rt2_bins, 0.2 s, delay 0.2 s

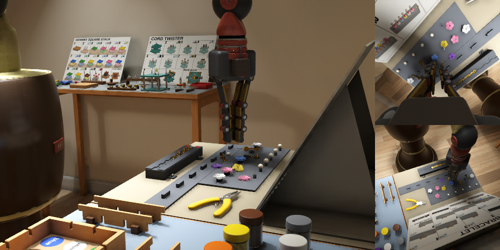R 644 -115 68, 0 -1 -100, -87 -50 1, 10. Camera 637 -1063 287, -9 97 -21, 100 9 -2

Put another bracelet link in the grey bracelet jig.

0 145 133 123 128 128 173 236
